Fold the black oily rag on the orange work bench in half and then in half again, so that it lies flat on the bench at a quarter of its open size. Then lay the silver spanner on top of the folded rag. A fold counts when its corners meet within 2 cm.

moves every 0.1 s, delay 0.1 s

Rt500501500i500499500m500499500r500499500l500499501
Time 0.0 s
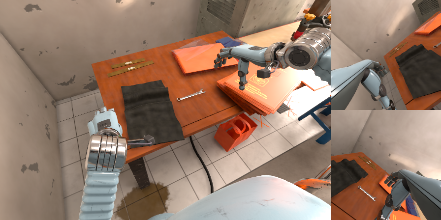C552 R561594364500600500457500590108t516523626i525655627m507655627r489656622l472656603e621553269 L462619319500600500543500410108t516477626i525345627m507345627r489344622l472344603e462613222

R492500504t500508502i500488500m500488500r500488500l501493503 L497495501500501500500e492499505
R480500511500501500500t500510502i500488500l500491503 L492488504500502500500e480498513
R469500519500502500500t500510500i500488500m500488500r500488500l500489501 L486481507500503500500e469495520
R460501525500502500500t500511499i500488500m500488500r500488500l500489499 L482475509500504500500e462491525
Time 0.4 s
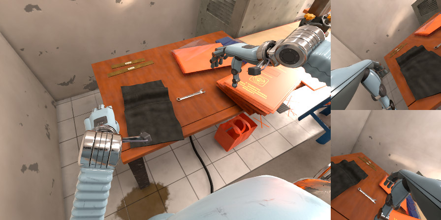C552 R555594368500600500458500591097t516531628i525644627m506644627r489645622l473647607e620553274 L460615320500600500541500409108t516477626i525345627m507345627r489344622l472344603e457612225

R456501527501502500500t500511500i500488500m500488500r500488500l500489499 L481472510500504500500e458486527
R455501527501503500500t500509499i500488500m500488500r500488500l500489500e469520543 L481472510500504500500e457483527
R455501527500503501500t500507499i500488500m500488500r500488500l500488500 L481472509500505500500e465483524
R454501527500502501500t500507500i500488500m500488500r500488500l500488500 L481472509500505499500e477485521
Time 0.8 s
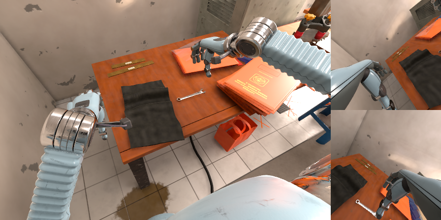C552 R536595380500600499462501593070t516542628i525629627m506629627r489629622l473632606e609558293 L452603325499600500535500406108t516477626i525345627m507345627r489344622l472344603e439606236

R454500527501502500500t500511500i500495500m500495500r500495500l500495500 L481471510500504499500e484485520
R454500527501502500500t500512500i500495500m500495500r500495500l500496500 L481471510500504500500
R454501527501502500500t500511499 L481472509500504500500
R454502527501503501500t500501500m500498500 L481473509500504500500
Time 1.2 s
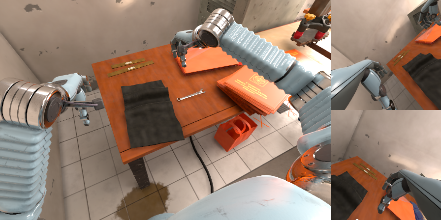C552 R516595392501600499465501594049t516554628i525619627m506620627r489620622l473623606e591565310 L443591329500600500528500404108t516477626i525345627m507345627r489344622l472344603e431600245

R454501527501503501500t500506500i500493499m500496499l500499500 L481472509500504500500
R454501526501502500500t500503500i500498500m500499500 L481472510500504501500
R454502526501502500500t500509500i500496500m500498500 L481472510501504501500
R454502527501502500500t500501500i500503501m500501501 L481472509501504500500
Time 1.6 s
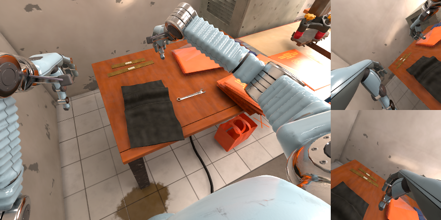C552 R496596404500600499469501595039t516560628i525614627m506617627r489619622l473621606e568567321 L435578334500600499521500402108t516477626i525345627m507345627r489344622l472344603e425592253

R455502527501502500500i500503500m500501500 L481472509500504500500
R456502526501503501500 L482473509500504500500
R462502522 L485477508501504500500
R470501516501501500500 L488482506501503500500
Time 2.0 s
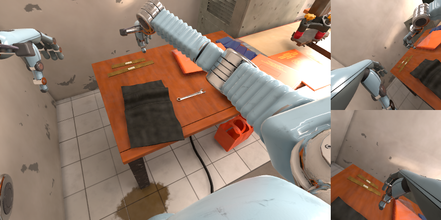C552 R477597416500600499473501596040t516560628i525617627m506618627r489618622l473621606e544563327 L427566338500600500515500401108t516477626i525345627m507345627r489344622l472344603e419582260

R482501509501501500500 L493488503
R493501503
hold
hold
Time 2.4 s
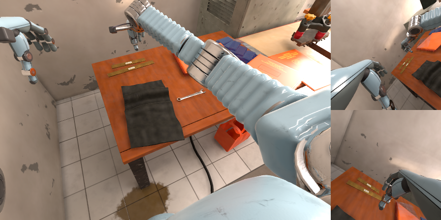C552 R471597420500600500474500596041t516560628i525617627m506618627r489618622l473621606e532558328 L424562339500600500513500401108t516477626i525345627m507345627r489344622l472344603e417578262

hold
R500502500 L500502500
R500507500e500510500 L500507500e497505499
R500513500e499519500 L500513500e495511500
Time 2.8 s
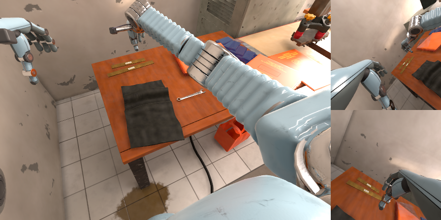C552 R471597420500600500474500596041t516560628i525617627m506618627r489618622l473621606e532558328 L424562339500600500513500401108t516477626i525345627m507345627r489344622l472344603e417578262

R500519500e499526501 L499518500499500500500e495517501
R499523500e499528501 L500522500e495520501
R500528499e499531500 L501526500e495524498
R500524499e500529501 L500523500e496523499
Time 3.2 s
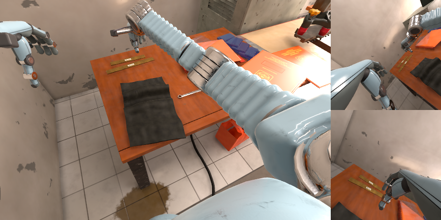C552 R471599418500600500474500596041t516560628i525617627m506618627r489618622l473621606e532560326 L425564337500600499513499401108t516477626i525345627m507345627r489344622l472344603e416577260

R500519500e501525502 L500520500e496521501
R501519500e500525502 L500519500e496520502
R501519500e500525502 L500518499e496519503
R500519500e500525503 L500518499e496520503
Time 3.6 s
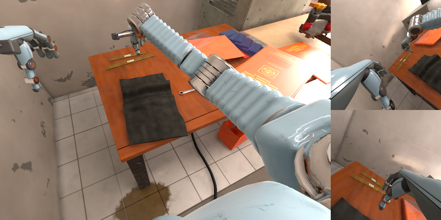C552 R473600416500600500474500596041t516560628i525617627m506618627r489618622l473621606e533564324 L426565335500600499513499401108t516477626i525345627m507345627r489344622l472344603e415578258

R500520500e501525503 L500520500e496521503
R500520499e501526503 L500520500e496521503
R501518500e500525503 L500518500e495519504
R501517500e500525503 L500517499e495519504
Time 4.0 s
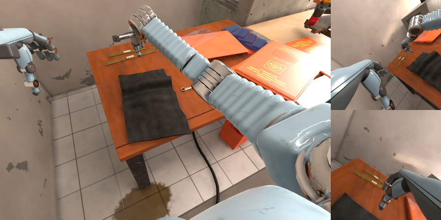C552 R474600413500600500474500596041t516560628i525617627m506618627r489618622l473621606e535567322 L427565332500600499513499401108t516477626i525345627m507345627r489344622l472344603e415579256

R500519499e500526503 L500519499e496520503
R500518500e499525503 L500519500e496520504
R500518500e499525503 L501518500e495519504
R500518499e499526503 L501518499e494519504
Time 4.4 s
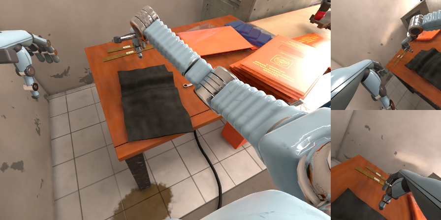C552 R475600410500600500474500596041t516560628i525617627m506618627r489618622l473621606e537569320 L429564329500600500513500401108t516477626i525345627m507345627r489344622l472344603e414579254

R500517499e499526503 L500517499e494518505
R500513499e498525504 L500513499e493516507
R500507500e498520503 L500508499e493511507
R500501500e497510501 L501502499e495504503
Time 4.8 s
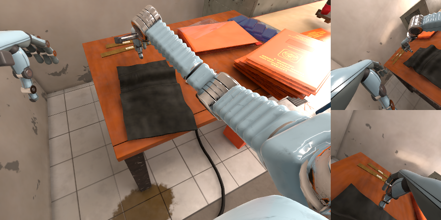C552 R477597406500600500474500596041t516560628i525617627m506618627r489618622l473621606e538572318 L431562326500600500513500401108t516477626i525345627m507345627r489344622l472344603e413578253

L501499499501500500500
hold
hold
hold
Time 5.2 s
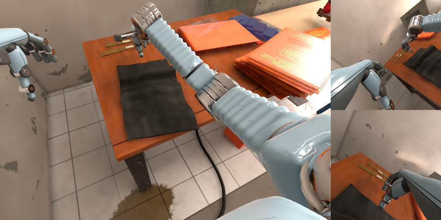C552 R477596406500600500474500596041t516560628i525617627m506618627r489618622l473621606e538573318 L431561325500600501513501401108t516477626i525345627m507345627r489344622l472344603e412577254

R502511501500501500500
R503522503
R503528505
R502529505500501500500 L500500500
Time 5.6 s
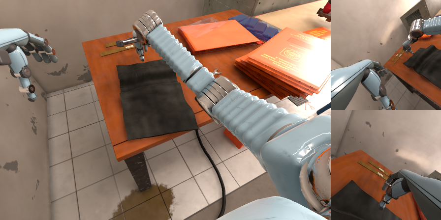C552 R478602407500600500474500597041t516560628i525617627m506618627r489618622l473621606e538575317 L431561325500600500513500401108t516477626i525345627m507345627r489344622l472344603e412578253

R501525503
R501519501
R501514500
R501511500
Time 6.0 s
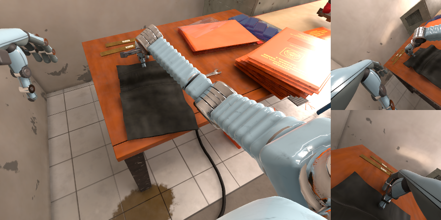C552 R478612409500600500475500597041t516560628i525617627m506618627r489618622l473621606e537578315 L431561325500600500513500401108t516477626i525345627m507345627r489344622l472344603e412578253

R501510499500500500500t500501499
hold
hold
R501509500
hold
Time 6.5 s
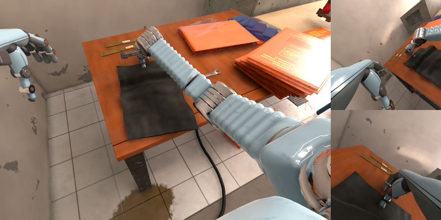C552 R478613409500600500475500597040t516561627i525617627m506618627r489618622l473621606e537578316 L431561325500600501513501401108t516477626i525345627m507345627r489344622l472344603e412578254

Ri500495500m500495500r500495500l500495500
hold
Ri500495500m500495500r500495500l500495500
Ri500495500m500495500r500495500l500495500
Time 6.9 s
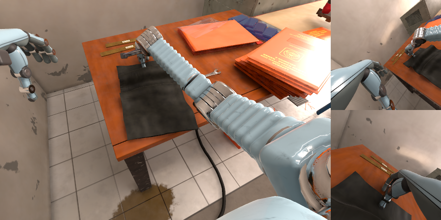C552 R478613409500600500475500597036t516561627i525614627m506614627r489615622l473617606e537578316 L431561325500600500513500401108t516477626i525345627m507345627r489344622l472344603e412578254

Ri500495500m500495500r500495500l500495500
Ri500495500m500495500r500495500l500495500
Ri500495500m500495500r500495500l500495500
Ri500495500m500495500r500495500l500495500
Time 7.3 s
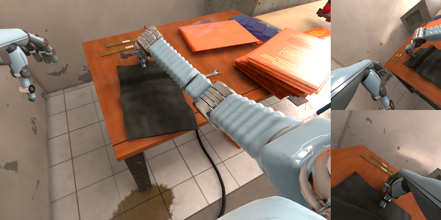C552 R478613409500600500475500597030t516561627i525607627m506608627r489608622l472611606e537578316 L431561325500600500513501401108t516477626i525345627m507345627r489344622l472344603e412578254

Ri500495500m500495500r500495500l500495500
Ri500495500m500495500r500495500l500495500
Ri500495500m500495500r500495500l500495500
Ri500495500m500495500r500495500l500495500
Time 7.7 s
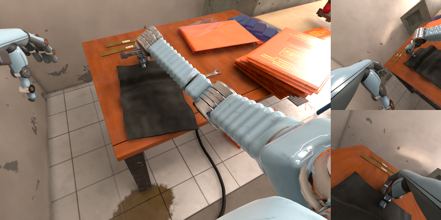C552 R478613409500600500475500597024t516561627i525601627m506601627r489602623l472604606e537578316 L431561325500600501513501401108t516477626i525345627m507345627r489344622l472344603e412578254

Rt501496499i500495500m500495500r500495500l500495500
Ri500495500m500495500r500495500l500495500
Rt501497500i500495500m500495500r500495500l500495500
Ri500495500m500495500r500495500l500495500
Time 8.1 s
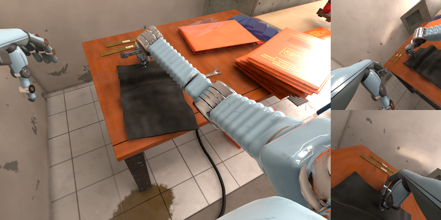C552 R478612409500600500475500597020t515558627i525594627m506595627r489595623l472598606e537577316 L431561325500600500513500401108t516477626i525345627m507345627r489344622l472344603e412578254

Ri500495500m500495500r500495500l500496500
Rt501511501i499498499m500500499
Rt502525495i498494498m500498499
Rt502532491i497491496m500496498
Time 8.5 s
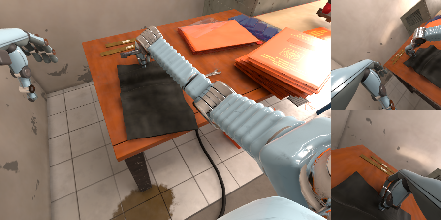C552 R478612409500600500475500597015t515560629i525590627m506592627r489590622l472593606e536577316 L431561325500600501513501401108t516477626i525345627m507345627r489344622l472344603e412578254

Rt502528489i498490496m499494498
Rt502520492
hold
Rt503517493m500495499
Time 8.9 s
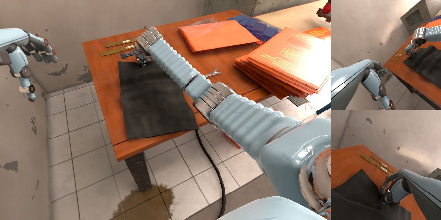C552 R478613409500600500475500597000t515576625i526588626m506591626r489590622l472593606e537578316 L431561325500600500513501401108t516477626i525345627m507345627r489344622l472344603e412578254

hold
Ri496492497
R502505501
R501496502
R500486504
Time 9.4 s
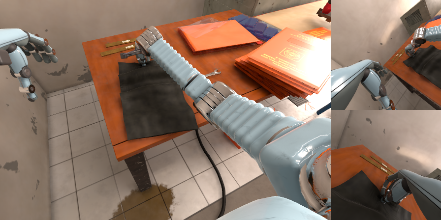C552 R478612409500600500475500597000t515577625i525589626m506591626r489590622l472593606e537578315 L431561325500600500513500401108t516477626i525345627m507345627r489344622l472344603e412578254

R499476504
R499473504
R499477504
R500484503
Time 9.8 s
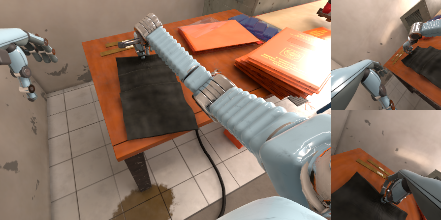C552 R478603411500600500475500597000t515577625i525589626m506591626r489590622l472593606e536574318 L431561325500600500513500401108t516477626i525345627m507345627r489344622l472344603e412577254

R500492501
hold
R500499500
hold
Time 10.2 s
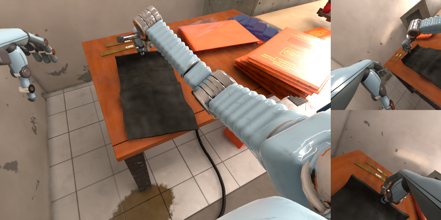C552 R478600411500600500475500597000t515577625i525589626m506591626r489590622l472593606e535572319 L431561325500600500513500401108t516477626i525345627m507345627r489344622l472344603e412577253

hold
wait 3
R499490502
R499480504
R499474505
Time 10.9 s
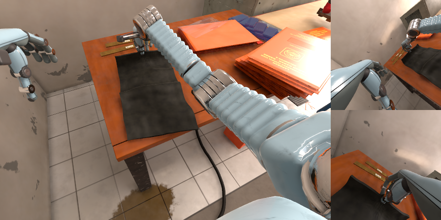C552 R478598412500600500475500597000t515577625i525589626m506591626r489590622l472593606e535571319 L431561325500600500513500401108t516477626i525345627m507345627r489344622l472344603e412577253

R499472504
R500468502
R501465499
R501462497
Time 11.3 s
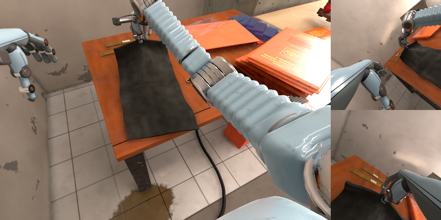C552 R477586414500600500475500597000t515577625i525589626m506591626r489590622l472593606e533564322 L431561325500600500513500401108t516477626i525345627m507345627r489344622l472344603e412578253

R501460496500499500500
R501459495
R502461495
R501469496
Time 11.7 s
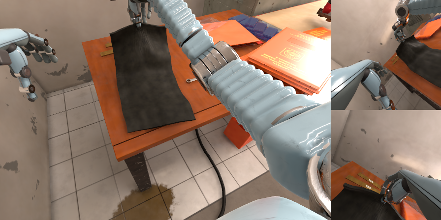C552 R478568412500600500474500597000t515577625i525589626m506591626r489590622l472593606e533556325 L431561325500600500513500401108t516477626i525345627m507345627r489344622l472344603e412578253

R500478497500499500500
R500488498
hold
hold
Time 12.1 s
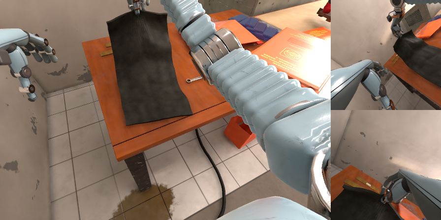C552 R478558411500600500474500596000t515577625i525589626m506591626r489590622l472593606e532551326 L431561325500600500513500401108t516477626i525345627m507345627r489344622l472344603e412578253

hold
hold
hold
hold
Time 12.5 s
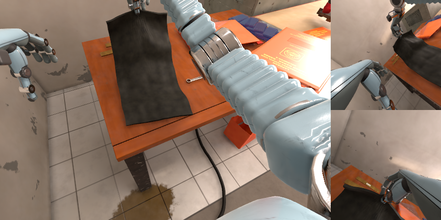C552 R478558411500600500474500596000t515577625i525589626m506591626r489590622l472593606e532551326 L431561325500600500513500401108t516477626i525345627m507345627r489344622l472344603e412578253

hold
R504504487
R508510473e518524496
R511514462e523531493
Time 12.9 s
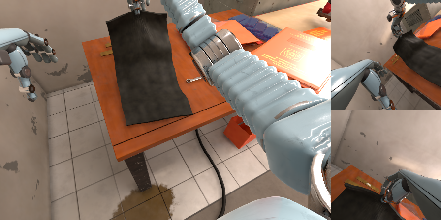C552 R479559408500600500474500596000t515577625i525589626m506591626r489590622l472593606e533553326 L431561325500600500513500401108t516477626i525345627m507345627r489344622l472344603e412578253

R513517455
R513519452
R513520452
R512522453
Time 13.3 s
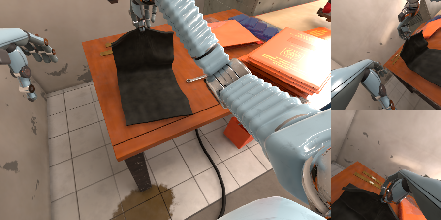C552 R484566390499600502474498597000t515577625i525589626m506591626r489590622l472593606e543568321 L431561325500600500513500401108t516477626i525345627m507345627r489344622l472344603e412577253

R510524453
R509526453498501500500
R509526454
R508527455498501499500
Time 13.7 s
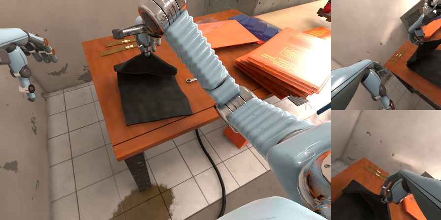C552 R488576369499600501475498597000t515577625i525589626m506591626r489590622l472593606e551582313 L431561325500600500513500401108t516477626i525345627m507345627r489344622l472344603e412577253

R508528457499501499500
R508528461
R508527465e516517477
R507527471e516514478
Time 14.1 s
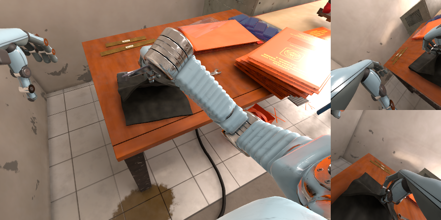C552 R492588351499600501476498597000t515577625i525589626m506591626r489590622l472593606e557593302 L431561325500600500513500401108t516477626i525345627m507345627r489344622l472344603e412577254

R506526476e515513478
R505524480e513511479
R504521482499501500500e512509481
R504519485e510507483
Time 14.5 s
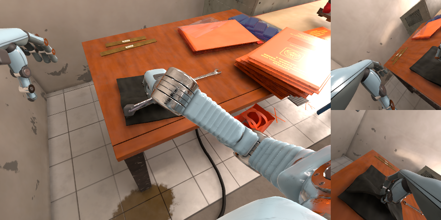C552 R495599340500600501476499597000t515577625i525589626m506591626r489590622l472593606e565599292 L431561325500600500513500401108t516477626i525345627m507345627r489344622l472344603e412577254

R504516488499500500500
R503515489
R502513490
R501507494
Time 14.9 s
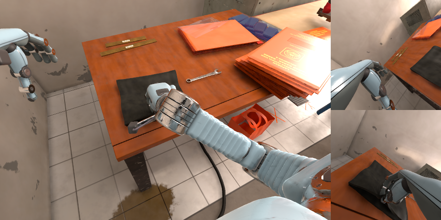C552 R497607334500600500477500597000t515577625i525589626m506591626r489590622l472593606e569602285 L431561325500600500513500401108t516477626i525345627m507345627r489344622l472344603e412577253

hold
hold
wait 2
Rt502510497i498498499m500501500r500506501l500505501
Rt501494503i501515502m501515502r500520501l498515503
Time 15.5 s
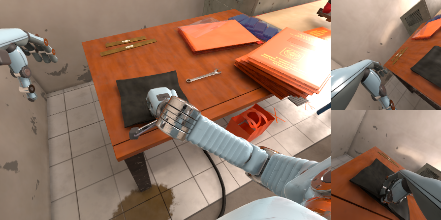C552 R497609333500600500476500597000t515577625i525589626m506591626r489590622l472593606e570602283 L431561325500600500513500401108t516477626i525345627m507345627r489344622l472344603e412577253

Rt502484503i502526502m501523502r500527501l500527501
Rt501478502i500526502m500528501r500521500
Rt500484500i499521499m500519499r500513499l501514499
Rt499488500r500509499l501509498
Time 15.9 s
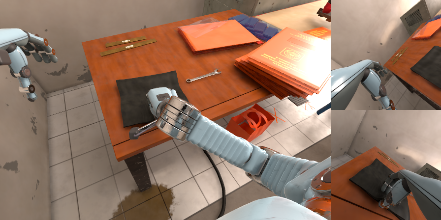C552 R497609333500600500476500597039t516561628i526616629m507618628r489617624l472620608e570602283 L431561325500600500513500401108t516477626i525345627m507345627r489344622l472344603e412577253

Rr500506499
Rt500498498
Rt501504498
Rt501503499
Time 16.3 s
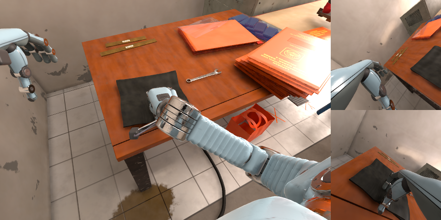C552 R497609333500600500476500597055t515552628i525623627m507623627r489624623l472626606e570602283 L431561325500600500513500401108t516477626i525345627m507345627r489344622l472344603e412577253

hold
hold
hold
R500488502498498499500
R500476504495495498500
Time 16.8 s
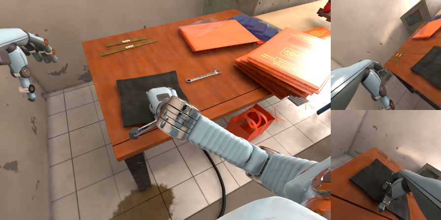C552 R497609333500600499476501597052t516554628i525624627m507623627r489624623l472627606e570602283 L431561325500600500513500401108t516477626i525345627m507345627r489344622l472344603e412577253

R502473507494490498500
R506475509495486499500
R509480511498484499500
R510486511500484500500
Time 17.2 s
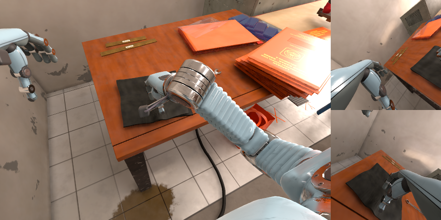C552 R499597336503600492460508591052t516555628i525624627m507623627r489624623l472627606e568597292 L431561325500600500513500401108t516477626i525345627m507345627r489344622l472344603e412578253

R511491511500484501500
R511493511501483501500
R511495510502483501500
R511496510501484501500
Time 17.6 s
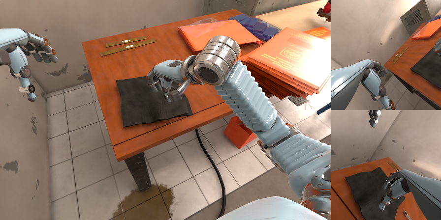C552 R503593341504600494437508577052t516555628i525624627m507623627r489624623l472627606e578592293 L431561325500600500513500401108t516477626i525345627m507345627r489344622l472344603e412578253

R511497510501484501500
R511498509501483501500
R511500509501483501500
R511501509501484501500
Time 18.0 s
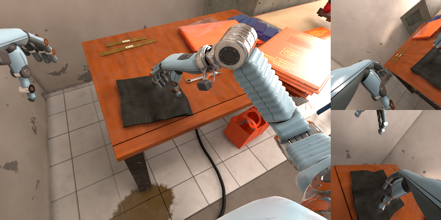C552 R508592345504600496419506558052t516555628i525624627m507623627r489624623l472627606e586588292 L431561325500600500513500401108t516477626i525345627m507345627r489344622l472344603e412578253

R510501508501484501500
R510502508501483501500
R509503508500483501500
R509504508500484501500
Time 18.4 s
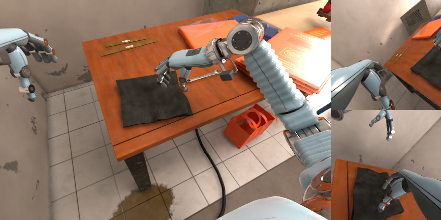C552 R513593349503600498406504535052t516555628i525624627m507623627r489624623l472627606e590584293 L431561325500600500513500401108t516477626i525345627m507345627r489344622l472344603e412578253

R509505507500484501500
R509505507501483501500
R509505507501483501500
R509505507500484501500
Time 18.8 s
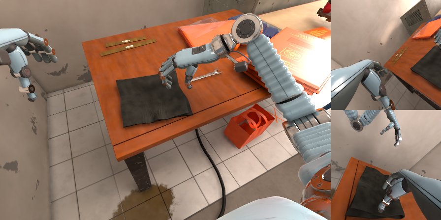C552 R516595353501600499400501509052t516555628i525624627m507623627r489624623l472627606e589581297 L431561325500600500513500401108t516477626i525345627m507345627r489344622l472344603e412578253

R509505507500484500500
R509504507501485500500
R507503506501488500500
R505502504500491500500
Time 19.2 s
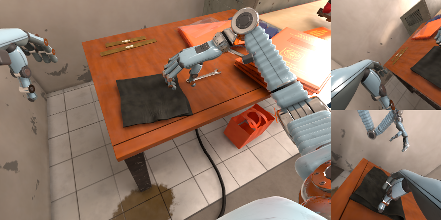C552 R520597356500600500401500485052t516555628i525624627m507623627r489624623l472627606e586578303 L431561325500600500513500401108t516477626i525345627m507345627r489344622l472344603e412577253

R502501502500495500500
hold
hold
R498513499
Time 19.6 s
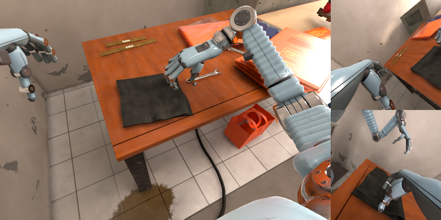C552 R521598357500600500402500479052t516555628i525624627m507623627r489624623l472627606e584576306 L431561325500600500513500401108t516477626i525345627m507345627r489344622l472344603e412577253

R496527499
R496530499
R497526498
R498520499
